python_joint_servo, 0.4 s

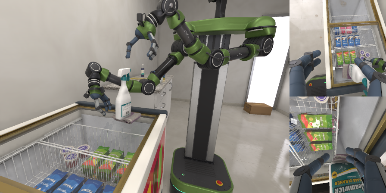R joints 50 41 75 40 -107 145, 502 -598 891, -16 33 -93, -98 -15 12, 40, tips 0 -29 146, 12 28 147, -12 28 146. L joints -51 72 62 14 -86 125, 582 -375 1186, 49 -9 -87, -18 -98 0, 85, tips 0 51 145, 12 -50 146, -12 -51 146. Torso joints 512. Camera 1123 -187 1163, -93 -27 -25, -29 96 1
right.servo_j([0.872, 0.717, 1.302, 0.697, -1.861, 2.531])
right.gripper.move(0.040)
right.move_thumb(0.000, -0.029, 0.146)
right.move_index(0.012, 0.028, 0.147)
right.move_middle(-0.012, 0.028, 0.146)
left.servo_j([-0.896, 1.255, 1.076, 0.238, -1.508, 2.185])
left.gripper.move(0.085)
left.move_thumb(0.000, 0.051, 0.145)
left.move_index(0.012, -0.050, 0.146)
left.move_middle(-0.012, -0.051, 0.146)
torso.move(0.512)

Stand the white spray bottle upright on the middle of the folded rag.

right.servo_j([0.894, 0.744, 1.362, 0.721, -1.900, 2.545])
left.servo_j([-0.896, 1.253, 1.079, 0.236, -1.510, 2.186])
left.move_thumb(0.000, 0.052, 0.145)
left.move_index(0.012, -0.051, 0.146)
